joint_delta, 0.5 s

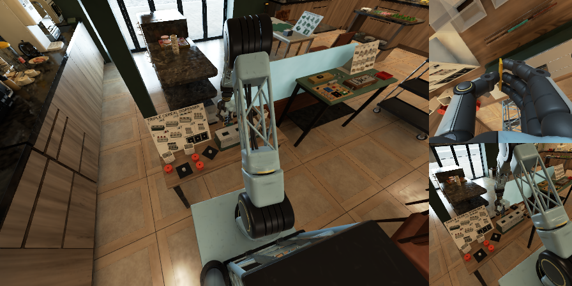R joints 5 41 -8 99 10 42 96, 730 -118 185, -2 3 -100, -41 -91 -1, 0, tips 0 -12 175, 30 11 178, 0 11 178, -30 11 177. Torso joints 555. Base. Camera 10 182 937, 57 -18 -80, -30 -96 0

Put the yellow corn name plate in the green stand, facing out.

R507483525532426488355500t500521490i500488495m500487495r500490496 B500500500
